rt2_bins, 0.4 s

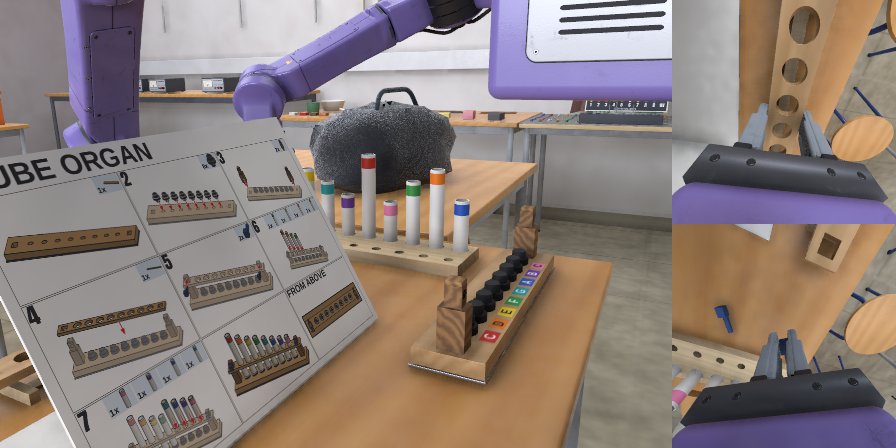R 582 -95 80, 0 0 -100, 82 57 0, 13. L 572 195 37, 0 0 -100, 100 7 0, 44. Base. Camera -26 604 330, 54 -80 -27, -83 -55 -2

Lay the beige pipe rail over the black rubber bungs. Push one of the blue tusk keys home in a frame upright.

0 125 111 151 127 128 171 255 129 127 173 128 128 128 164 128 128 128
